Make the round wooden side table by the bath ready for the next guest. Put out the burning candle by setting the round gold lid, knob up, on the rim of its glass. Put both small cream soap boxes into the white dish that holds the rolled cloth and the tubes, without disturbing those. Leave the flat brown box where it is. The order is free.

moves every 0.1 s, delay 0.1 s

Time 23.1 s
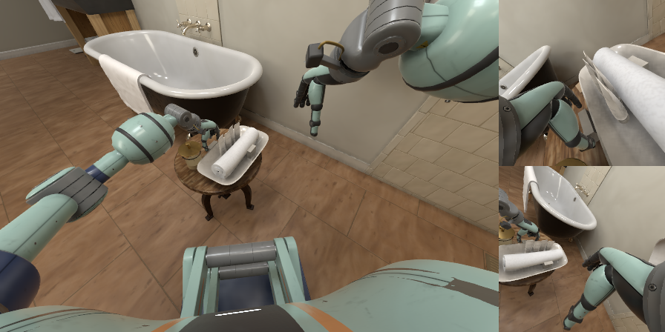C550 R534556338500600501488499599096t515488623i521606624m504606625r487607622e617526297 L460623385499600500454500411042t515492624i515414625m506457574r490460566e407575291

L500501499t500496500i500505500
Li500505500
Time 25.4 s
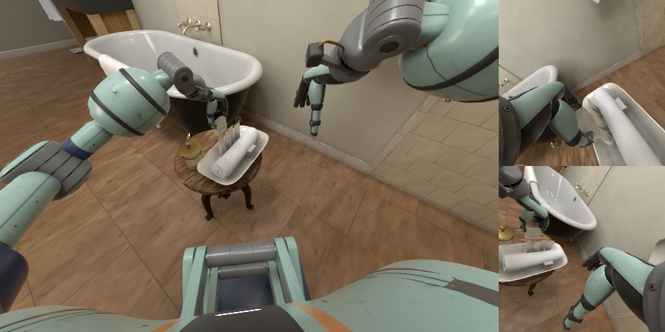C550 R534556338500600500488499599096t515488623i521606624m504606625r487607622e617526297 L476585371500600500452500412032t515486624i515423625m506455563r490458556e406562296

L534527471500502500500
L525537479e510520496
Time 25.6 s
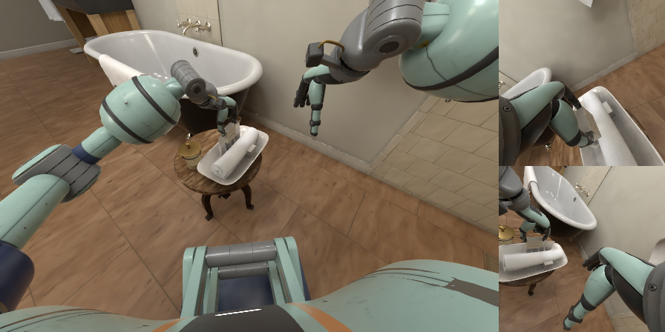C550 R534556338500600500488499599096t515488623i521606624m504606625r487607622e617526297 L485589365500600501451500413032t515486624i515423625m506455563r490458556e408565296

L515541487
L506535493
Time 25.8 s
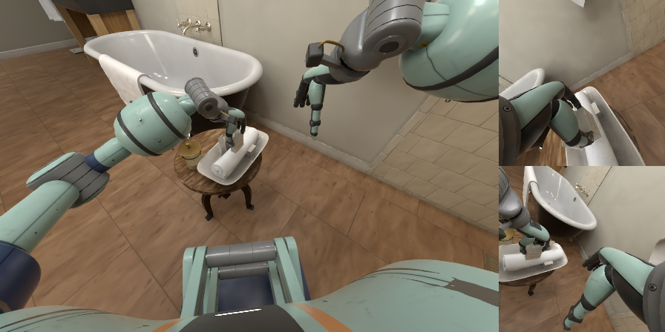C550 R534556338500600501488499599096t515488623i521606624m504606625r487607622e617526298 L491597360500600501451500413032t515486624i515423625m506455563r490458556e410569295

L501524497500501500500
L500511499
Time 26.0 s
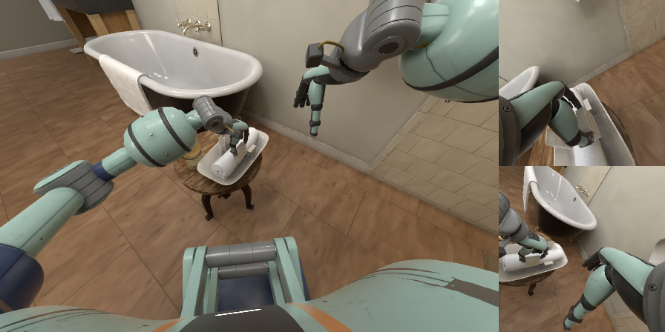C550 R534556338500600500488499599096t515488623i521606624m504606625r487607622e617526297 L492605358500600500451500413032t515486624i515423625m506455563r490458556e410573293

hold
hold
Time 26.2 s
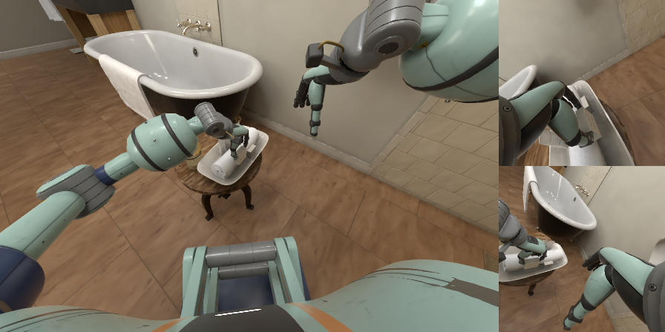C550 R534556338500600500488499599096t515488623i521606624m504606625r487607622e617526297 L492608358500600500450500413032t515486624i515423625m506455563r490458556e410575292

hold
L500507499
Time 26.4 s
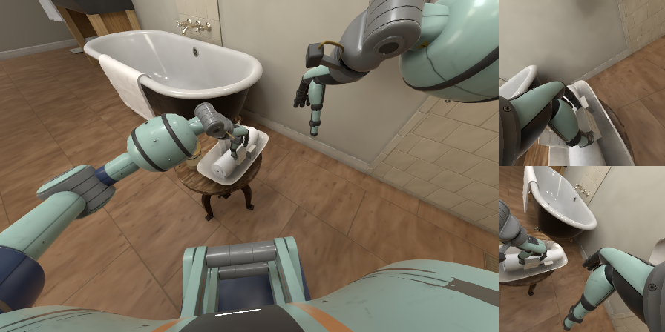C550 R534556338500600501488499599096t515488623i521606624m504606625r487607622e617526297 L492608358500600500450500413032t515486624i515423625m506455563r490458556e410575292

L500517499500499500500
L500523499
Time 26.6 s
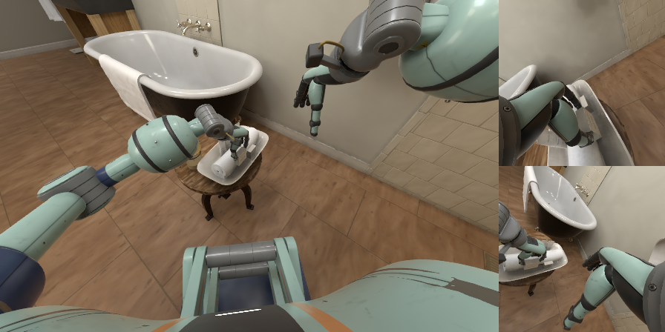C550 R534556338500600501488499599096t515488623i521606624m504606625r487607622e617526297 L492610359500600500450500413032t515486624i515423625m506455563r490458556e410575292

L500523499
L500517499
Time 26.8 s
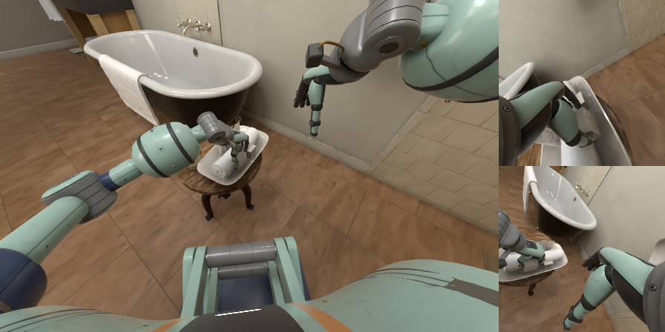C550 R534556338500600500488499599096t515488623i521606624m504606625r487607622e617526297 L492616359500600500451500413032t515486624i515423625m506455563r490458556e411578291

L500512499t501488499i501511499r500499500
L500505499t500496500i500504500r500499500
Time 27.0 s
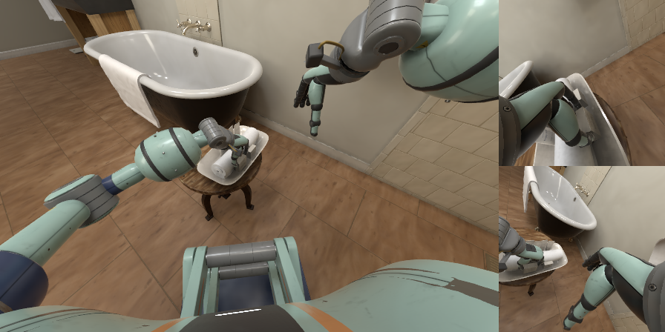C550 R534556338500600500488499599096t515488623i521606624m504606625r487607622e617526297 L492619359500600500451500413032t515486624i515423626m506455563r490458556e411580290

Lt500501500i500499500r500501500
Lr500501500
